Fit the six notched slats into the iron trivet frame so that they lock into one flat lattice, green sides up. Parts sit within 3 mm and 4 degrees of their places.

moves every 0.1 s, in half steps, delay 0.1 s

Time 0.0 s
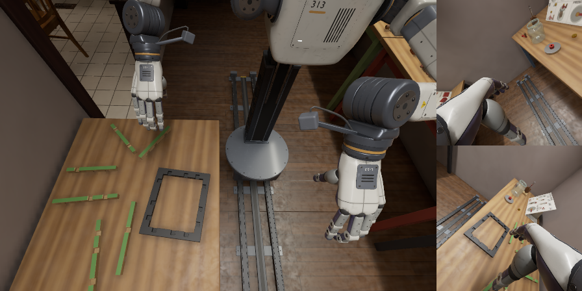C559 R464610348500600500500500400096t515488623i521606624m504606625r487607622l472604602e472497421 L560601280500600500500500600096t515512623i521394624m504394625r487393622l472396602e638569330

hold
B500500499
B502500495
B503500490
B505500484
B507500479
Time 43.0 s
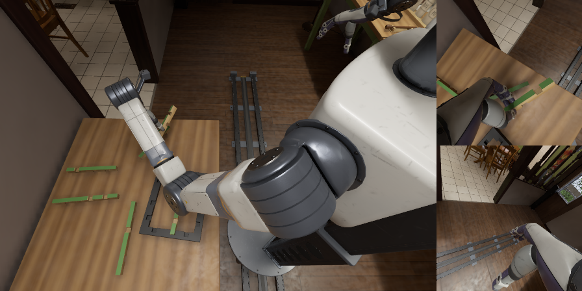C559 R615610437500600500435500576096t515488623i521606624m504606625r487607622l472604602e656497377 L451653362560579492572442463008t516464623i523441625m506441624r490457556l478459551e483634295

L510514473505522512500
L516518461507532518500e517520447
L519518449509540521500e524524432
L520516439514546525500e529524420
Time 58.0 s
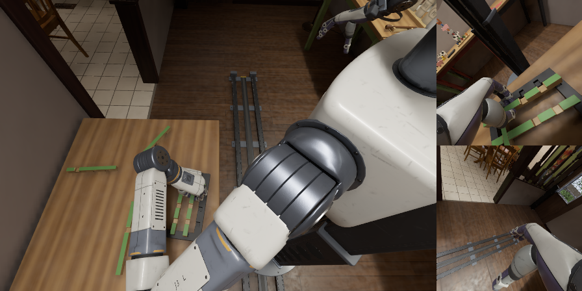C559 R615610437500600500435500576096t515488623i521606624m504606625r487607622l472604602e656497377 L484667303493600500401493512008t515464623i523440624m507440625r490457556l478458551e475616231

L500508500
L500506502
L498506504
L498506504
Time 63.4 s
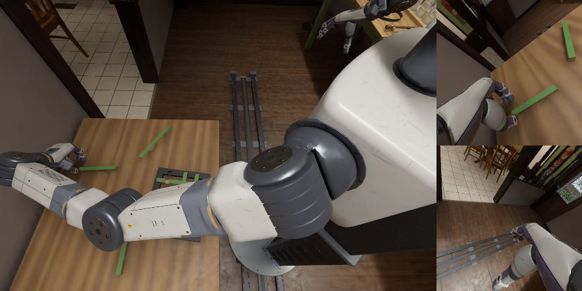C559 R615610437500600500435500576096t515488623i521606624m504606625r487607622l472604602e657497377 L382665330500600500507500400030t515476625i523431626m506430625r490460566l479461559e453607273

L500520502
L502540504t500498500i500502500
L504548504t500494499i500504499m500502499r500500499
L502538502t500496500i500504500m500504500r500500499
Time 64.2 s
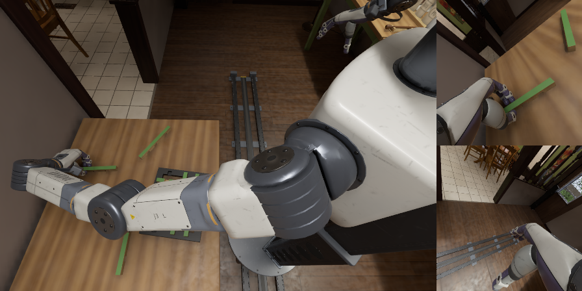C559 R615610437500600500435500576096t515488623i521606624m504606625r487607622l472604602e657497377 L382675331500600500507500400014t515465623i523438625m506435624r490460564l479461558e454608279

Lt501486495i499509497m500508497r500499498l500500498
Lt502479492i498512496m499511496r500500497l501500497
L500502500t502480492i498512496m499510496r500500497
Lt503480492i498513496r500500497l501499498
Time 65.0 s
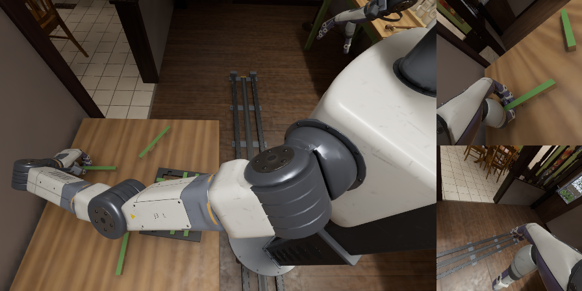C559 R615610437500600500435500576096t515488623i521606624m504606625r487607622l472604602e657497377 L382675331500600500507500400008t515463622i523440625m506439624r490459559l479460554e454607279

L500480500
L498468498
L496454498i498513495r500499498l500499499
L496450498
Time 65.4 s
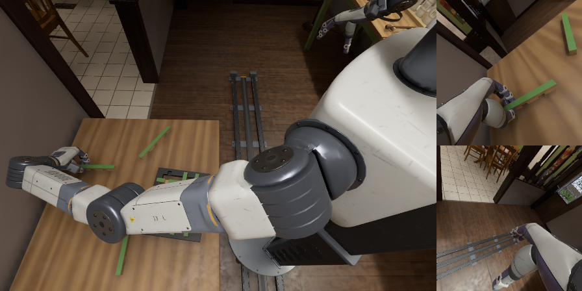C559 R615610437500600500435500576096t515488623i521606624m504606625r487607622l472604602e657497377 L382669331500600500507500400008t515463623i523440625m506439624r490458557l479459552e453607276

L498464498
hold
L500498500
hold
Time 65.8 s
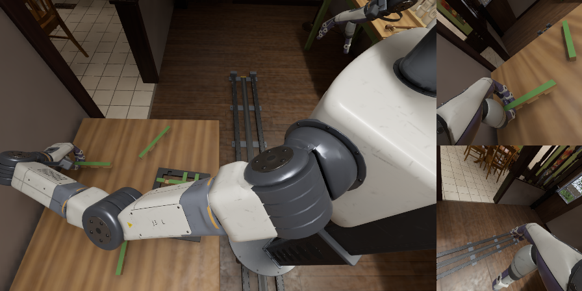C559 R615610437500600500435500576096t515488623i521606624m504606625r487607622l472604602e657497377 L381664330500600500507500400008t515463623i523440625m506439624r490458556l478459551e453607274

hold
L525494486502500500500
L552486473504502500500
L580484457506504500500
L597484448506504500500
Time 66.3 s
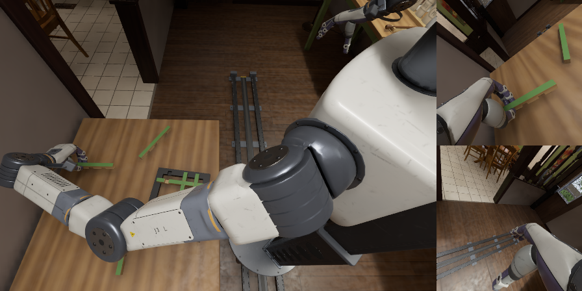C559 R615610437500600500435500576096t515488623i521606624m504606625r487607622l472604602e657497377 L388663327500600502506502400008t515463623i523440625m506439624r490458556l478459551e458612260

L607486442508504498500e556510366
L609488439508506498500
L607492440508506498500
L607496440508506498500
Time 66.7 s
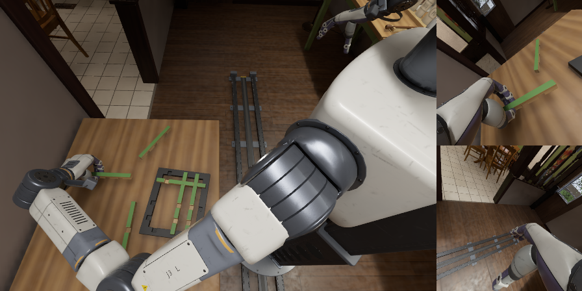C559 R615610437500600500435500576096t515488623i521606624m504606625r487607622l472604602e657497377 L409660316500600506502506400008t515463622i523440625m506439624r490458556l478459551e470613234

L606498438508504496500
L606500436508504496500
L604504438508504498500
L603506442508506498500
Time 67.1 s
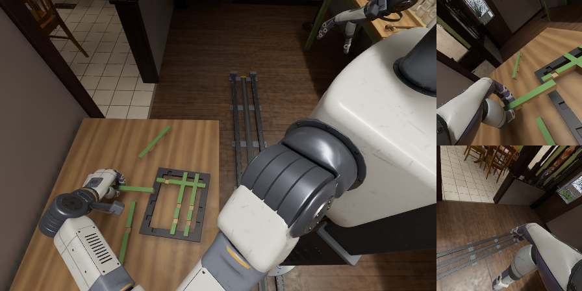C559 R615610437500600500435500576096t515488623i521606624m504606625r487607622l472604602e657497377 L428660305502599511500511401008t515463622i523440625m506439624r490458556l478459551e483612220

L603514442506506498500
L603522440506506498500
L595524444506504498500
L581522453506504498500
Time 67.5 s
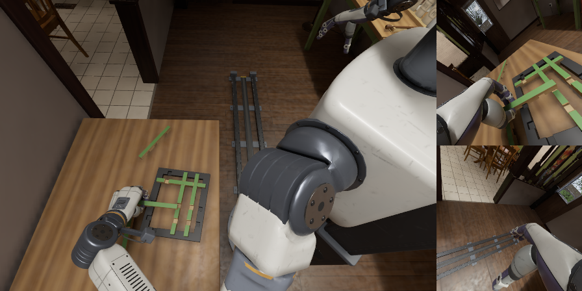C559 R615610437500600500435500576096t515488623i521606624m504606625r487607622l472604602e657497377 L451663292503599516496516401008t515463622i523440625m506439624r490458556l478459551e510614208

L562518464
L545516475502502498500
L523510489502502498500
hold
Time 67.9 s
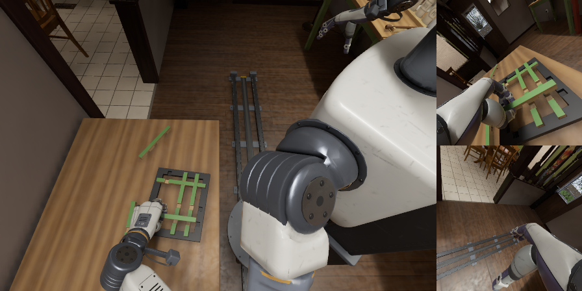C559 R615610437500600500435500576096t515488623i521606624m504606625r487607622l472604602e657497377 L463666285504598519495519402008t515463622i523440625m506439624r490458556l478459551e521613205

L500502500
hold
hold
L500502498
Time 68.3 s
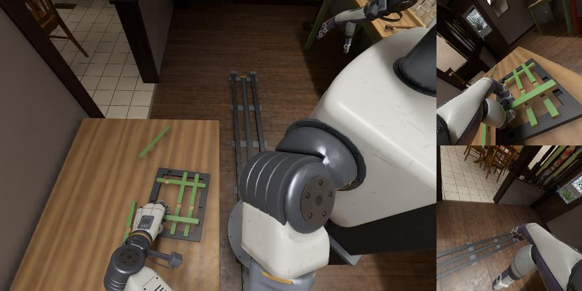C559 R615610437500600500435500576096t515488623i521606624m504606625r487607622l472604602e657497377 L463666285504598519494520402008t515463622i523440625m506439624r490458556l478459551e521613206

L500506496
L500510496502500500500
L498508498
L500506498
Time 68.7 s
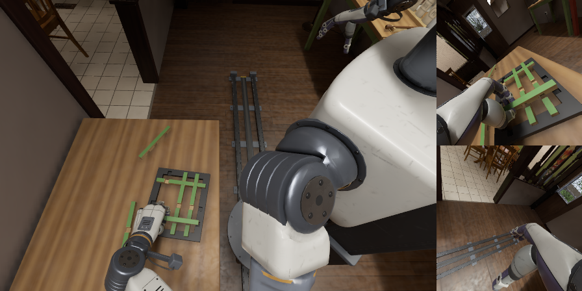C559 R615610437500600500435500576096t515488623i521606624m504606625r487607622l472604602e657497377 L463668285504598520494520402008t515463622i523440625m506439624r490458556l478459551e522614206

L502506500
L504508502
L502508502
L502508502
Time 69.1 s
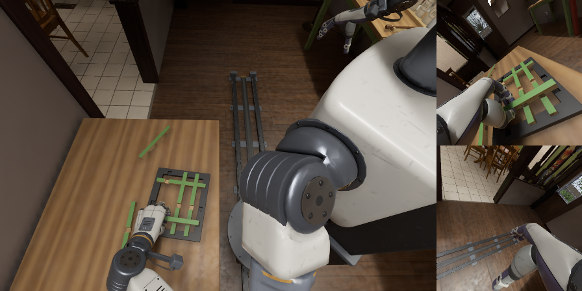C559 R615610437500600500435500576096t515488623i521606624m504606625r487607622l472604602e657497377 L464669285504598520494520402008t515463622i523440625m506439624r490458556l478459551e522614206

L502508500
L500508500
L498506500
L496504500498500500500
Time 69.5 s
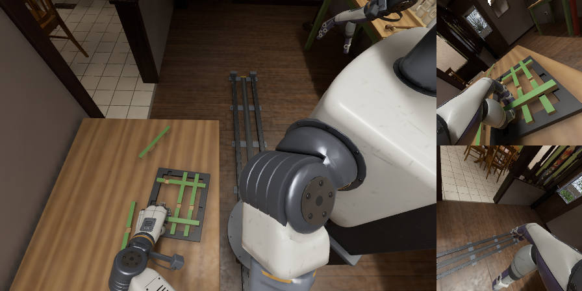C559 R615610437500600500435500576096t515488623i521606624m504606625r487607622l472604602e657497377 L464671285504598520494520402008t515463622i523440625m506439624r490458556l478459551e522615207

L498502498494500500500
L498502496490500501500t504479492i498514495m499510496r499499500l500499499
L498504494486500501500
L498504498484500503500
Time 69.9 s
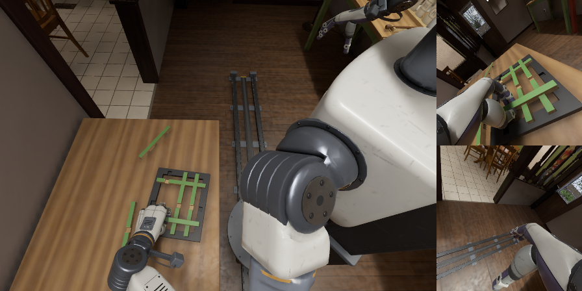C559 R615610437500600500435500576096t515488623i521606624m504606625r487607622l472604602e657497377 L464671284504599514494515401008t516463623i524440625m506439624r490457556l478458551e520613206

L500504504482500503500
L502504508482500501500
L502504508
L502504506500500500500
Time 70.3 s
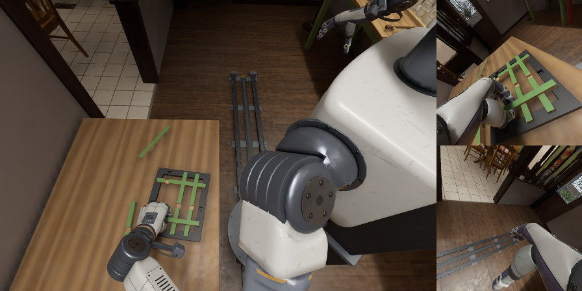C559 R615610437500600500435500576096t515488623i521606624m504606625r487607622l472604602e657497377 L464672285503600504494504400008t516463623i524441625m506439624r490457556l478458551e516612205

L500504502506498502500
L500506498508498502500
L500508498506500500500
L502508498
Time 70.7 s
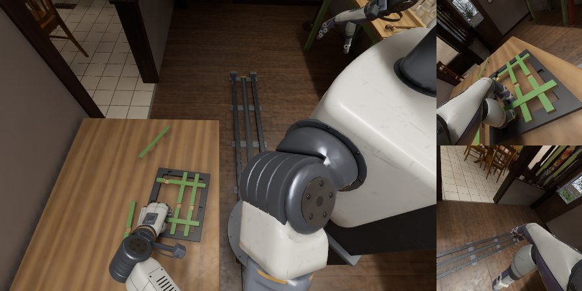C559 R615610437500600500435500576096t515488623i521606624m504606625r487607622l472604602e657497377 L464673285502600508494508400008t516463623i524441625m506439624r490457556l478458551e518613206

hold
hold
L500504498500500498500t502485494i498509496m500506497
L500502498t500496499i499502499m500502499
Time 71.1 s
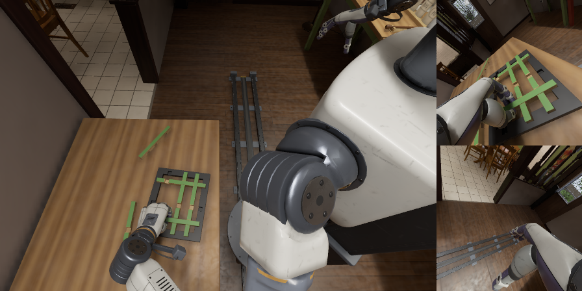C559 R615610437500600500435500576096t515488623i521606624m504606625r487607622l472604602e657497377 L464673285503600508494508401009t515463623i524441625m506439624r490457556l478458551e518613206

L498500500t500502500i500499500m500499500
L498496500i500499500m500499500
L500486500t500503500i500497500m500497500
L500474500500496500500t500508500i500492500m500493500r500501501l500501501
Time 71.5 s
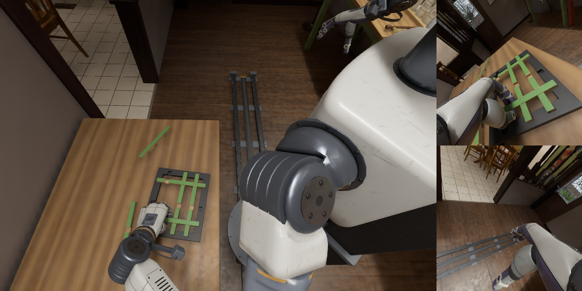C559 R615610437500600500435500576096t515488623i521606624m504606625r487607622l472604602e657497377 L464672285503600508494508401014t515466623i524438625m506437624r490457556l478458551e518612205

L492466494498480500500t500509500m500492500r500500503l501503503
L481464491498462500500t500507501m500496501r500502506l501503504
L471464486498446502500r500501503l500500504
L465466484496436500500r501503504l500500503
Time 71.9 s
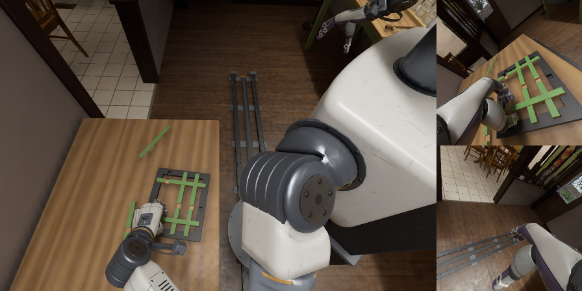C559 R615610437500600500435500576096t515488623i521606624m504606625r487607622l472604602e657497377 L460665283501600507517507402029t515475624i524431625m506430625r490459561l478460555e523611204

L457472481496432500500r501502504
L453478477496432500500l500500502
L450484475496432500500r500500502l500500502
L452488475496432500500r499499502l501501503
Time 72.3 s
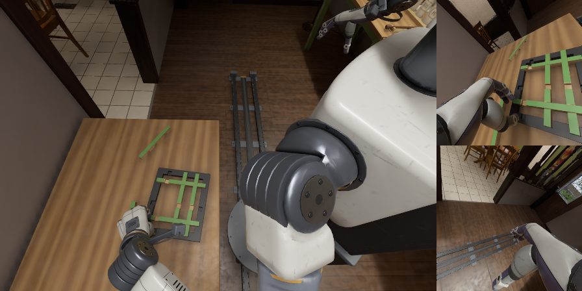C559 R615610437500600500435500576096t515488623i521606624m504606625r487607622l472604602e657497377 L451660278499600504560504420030t515475624i524431625m506431625r491461565l478460557e530616208

L452494475498432498500
L452500475498434498500e507562558
L452506475496432498500
L453510477496432498500
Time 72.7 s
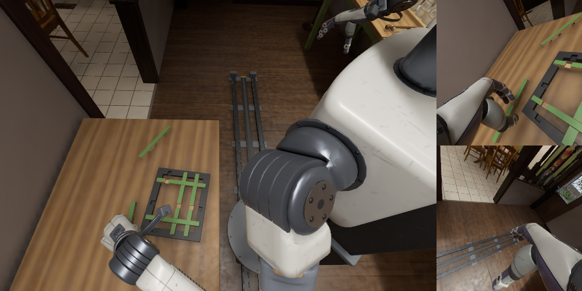C559 R615610437500600500435500576096t515488623i521606624m504606625r487607622l472604602e656497377 L441660273498600502590502456030t515475624i524431625m506431625r490460566l479461560e532628218

L457514481498440498500
L463518482498446496500
L473520486498458496500
L481518491498468498500
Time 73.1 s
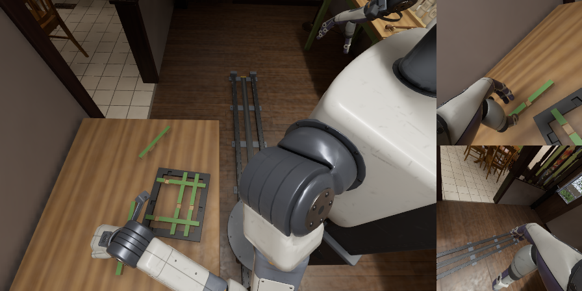C559 R615610437500600500435500576096t515488623i521606624m504606625r487607622l472604602e656497377 L434663269500600501600500493030t515475624i524431625m506431625r490460566l479461560e529637230

hold
L498504500498494500500
L500500500
hold
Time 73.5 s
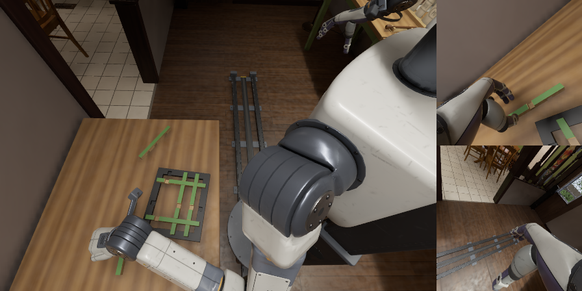C559 R615610437500600500435500576096t515488623i521606624m504606625r487607622l472604602e656497377 L433664269500600500600500500030t515475624i524431625m506431625r490460566l479461560e529638233

hold
L498522500
L498542500t500499500
L502550500t500494499i499502500m500502500r500500499l500500499
L504542502t500496500i500504500m500504500r501500500l500499500
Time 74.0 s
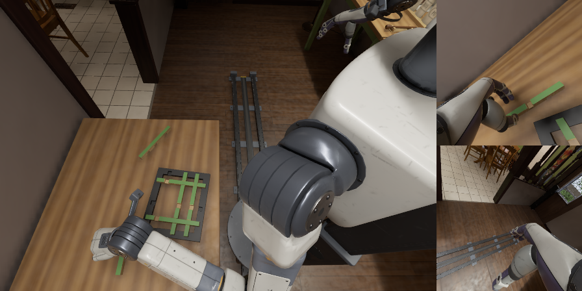C559 R615610437500600500435500576096t515488623i521606624m504606625r487607622l472604602e656497377 L432669269500600500600500500029t515475624i524431625m506431625r490460566l479461560e530639234

L502528502t500492498i500504499m500504499r500500499
L500516500t500497500i500504500m500504500r500500501l500500501
L500508500t500497499m500502499r499500500l500501500
Lt501489497i499506499m500506498r500499498l500500498
